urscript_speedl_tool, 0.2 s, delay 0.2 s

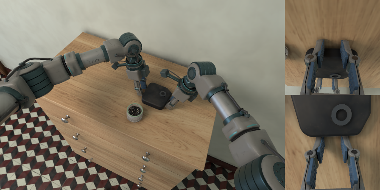R 154 593 403, -22 97 14, 51 0 86, 30. L 34 593 467, 24 96 -11, 41 0 91, 29. Base. Camera 614, 5 80 59, 100 -6 0

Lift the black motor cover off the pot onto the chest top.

speedl(in_tool([-0.045, 0.004, -0.032, 0.00, 0.00, 0.00]), a=5) # right
rq_move(176) # right
speedl(in_tool([0.042, 0.004, -0.031, 0.00, 0.00, 0.00]), a=5) # left
rq_move(177) # left
set_base([0.000, 0.000, 0.00])
